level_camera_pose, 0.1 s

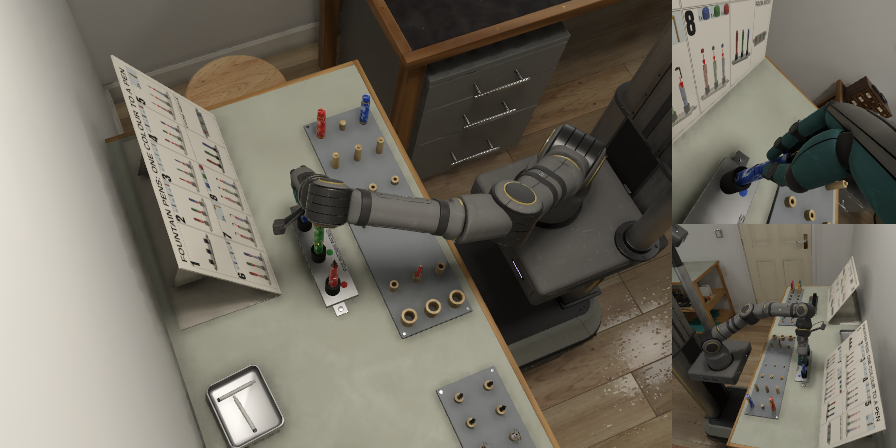R -22 1182 607, 0 100 0, -27 0 96, 5, tips 13 30 104, 18 45 106, 3 49 105. Base. Camera 2148, 3 90 43, 100 -3 0
R494795402500600500473500596005t500500500i500500500m500500500 B500500500

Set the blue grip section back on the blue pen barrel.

R495796402500600501469500595007t499499500i500502500m500502500
